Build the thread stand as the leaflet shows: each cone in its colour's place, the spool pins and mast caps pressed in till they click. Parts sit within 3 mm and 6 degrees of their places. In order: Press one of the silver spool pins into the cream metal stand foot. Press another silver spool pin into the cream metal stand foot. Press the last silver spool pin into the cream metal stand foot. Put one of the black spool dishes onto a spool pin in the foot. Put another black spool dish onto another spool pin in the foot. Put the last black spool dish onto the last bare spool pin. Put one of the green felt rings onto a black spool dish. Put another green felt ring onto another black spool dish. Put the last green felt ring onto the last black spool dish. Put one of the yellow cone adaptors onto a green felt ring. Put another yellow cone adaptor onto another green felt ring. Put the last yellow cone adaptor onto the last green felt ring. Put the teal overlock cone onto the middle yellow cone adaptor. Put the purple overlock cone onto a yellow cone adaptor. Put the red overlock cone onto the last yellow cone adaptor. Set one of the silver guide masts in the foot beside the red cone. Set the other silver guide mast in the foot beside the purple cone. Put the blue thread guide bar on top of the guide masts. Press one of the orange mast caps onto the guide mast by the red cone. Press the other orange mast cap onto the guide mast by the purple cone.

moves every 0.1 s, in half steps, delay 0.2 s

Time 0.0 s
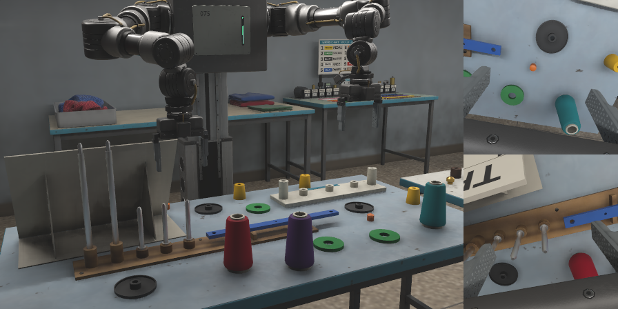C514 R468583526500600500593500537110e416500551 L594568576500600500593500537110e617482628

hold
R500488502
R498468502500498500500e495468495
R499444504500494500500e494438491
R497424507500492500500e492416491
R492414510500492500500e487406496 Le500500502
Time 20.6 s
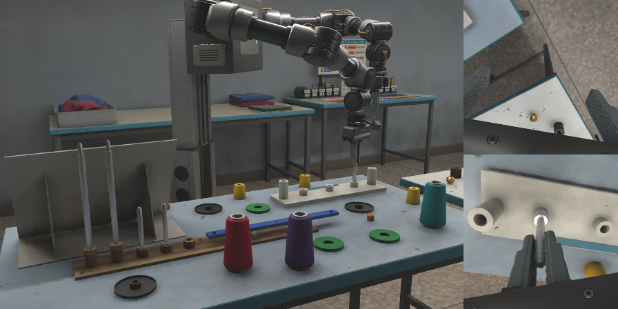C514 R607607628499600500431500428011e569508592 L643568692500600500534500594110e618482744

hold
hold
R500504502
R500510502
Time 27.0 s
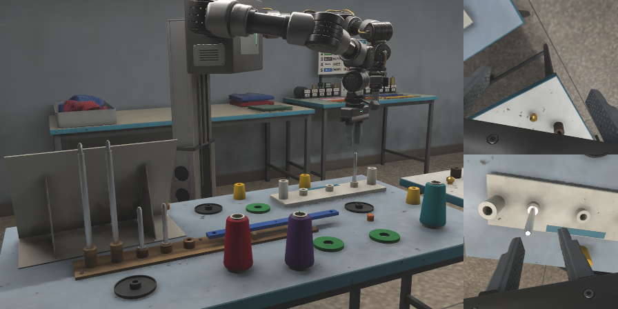C514 R601590621501600500426501433040e567497577 L643568692500600500534500594110e618482744

R431494417500520502500e449494407
R431492417500520500500
R435494418500518500500
R435498418500518502500
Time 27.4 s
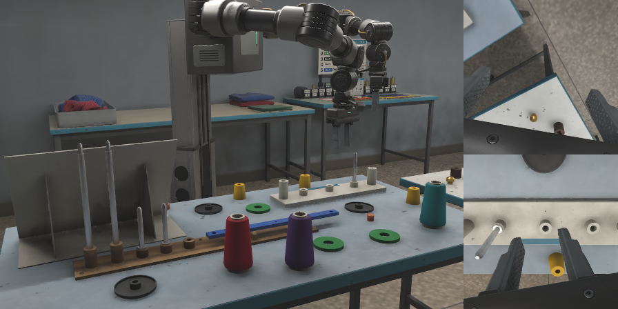C514 R585588601501600500416501445040e556494557 L643568692500600500534500594110e618482744

R437498419500518502500
R435498420500518502500
R433498420500518500500e421490432
R432498422500518500500e418488437
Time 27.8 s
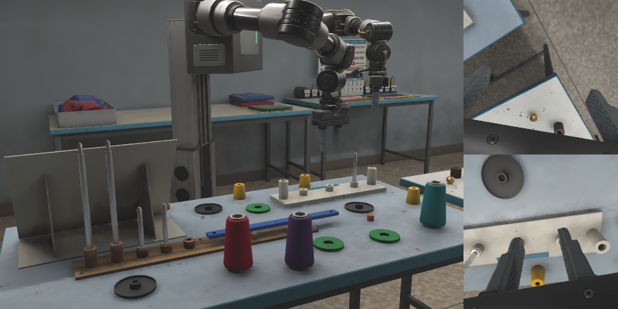C514 R573588585500600500410500456040e541494540 L643568692500600500534500594110e618482744

R431500427500518500500
R429502429500518502500
R425502432500518502500
R424500436500516500500
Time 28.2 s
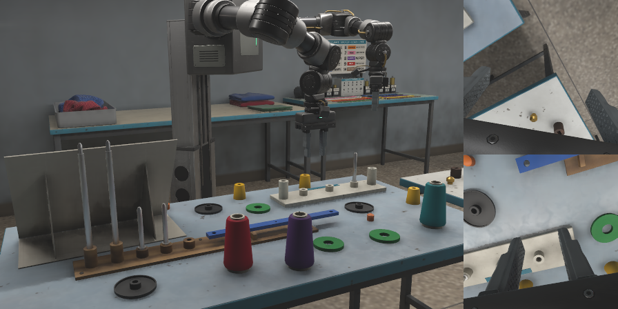C514 R558588569501600501405501468040e522492527 L643568692500600500534500594110e618482744

R420500437500516500500
R416502439500516500500
R414504440500518500500
R417504441500516500500
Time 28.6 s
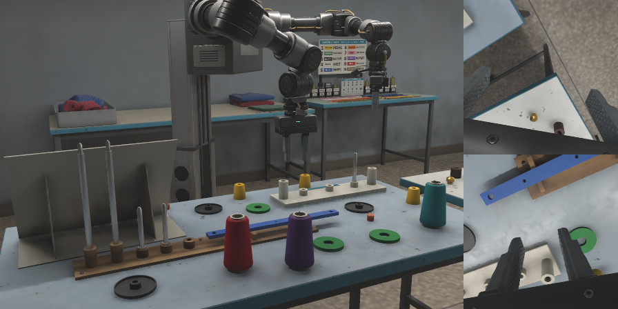C514 R541588555501600501402501481040e499491519 L643568692500600500534500594110e618482744

R415504444500516500500
R415504446500516500500
R412504446500516502500
R412504448500516502500
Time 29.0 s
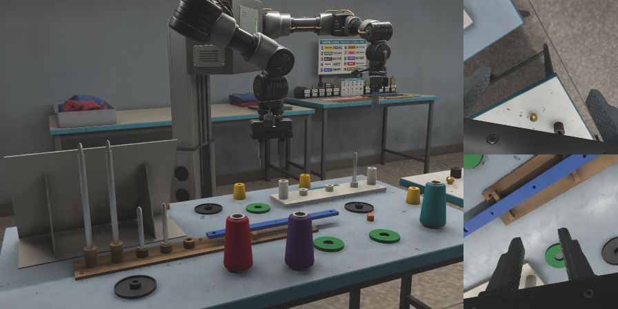C514 R522589542501600501400501493040e474490517 L643568692500600500534500594110e618483744

R410506451498516500500
R411506453498516500500
R408502451500516500500
R406500447500516500500
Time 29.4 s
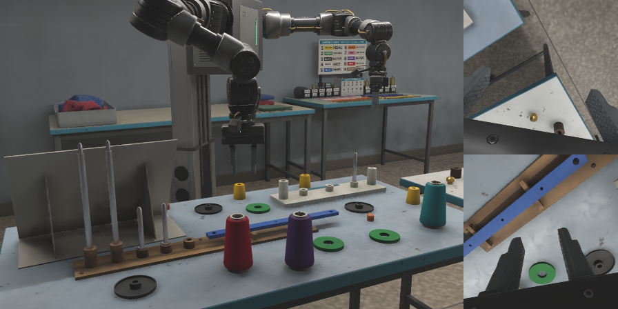C514 R500590530500600500400500506040e453487521 L642568692500600500534500594110e618483744

R408504447500516500500
R412506448500516500500
R414506450500516500500
R414506450500516500500e448490529 Le500500498
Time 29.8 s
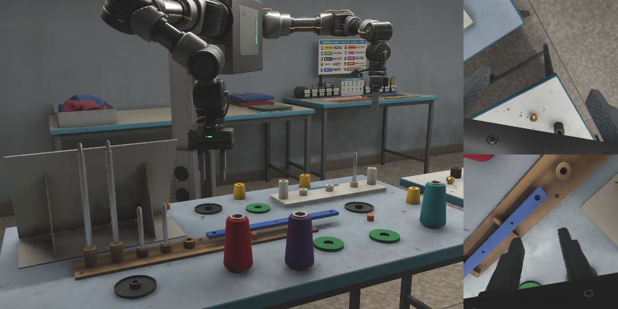C514 R483591520501600501401500517040e436482528 L642568692500600500534500594110e618482744

R414506448500516500500e456496526
R420508449498516500500
R432514461498512500500
R451516476500508500500
